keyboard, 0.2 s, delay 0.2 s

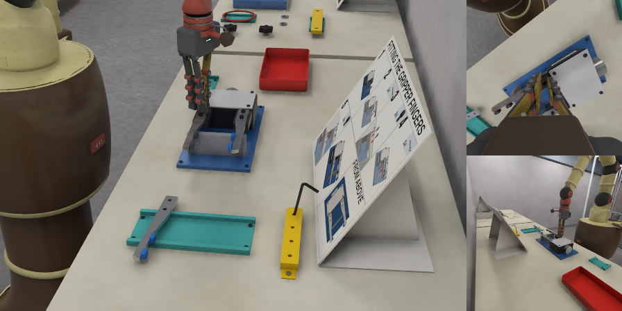R -80 602 1284, -1 100 0, 61 0 79, 14. Base. Camera 691, -1 50 86, 100 1 0

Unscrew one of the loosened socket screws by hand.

> d2 w1 e20
